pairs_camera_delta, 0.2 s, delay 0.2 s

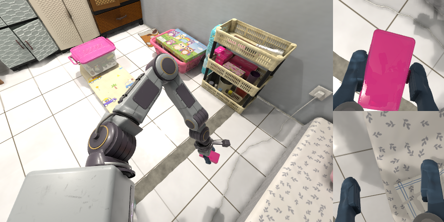R 82 679 309, 8 56 83, 70 56 -44, 72. L 199 201 678, 41 67 62, -45 74 -50, 48. Base. Head 86 56. Camera 1061, 0 -56 -83

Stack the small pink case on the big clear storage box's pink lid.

R: position x=+1 y=+2 z=-2 rotation rx=-0.1 ry=+0.1 rz=-0.1 | L: position x=+1 y=+3 z=-2 grip=-18 | base forward=-47 left=+26 turn_left=+6.5 | head pan=-0.1 tilt=+0.0
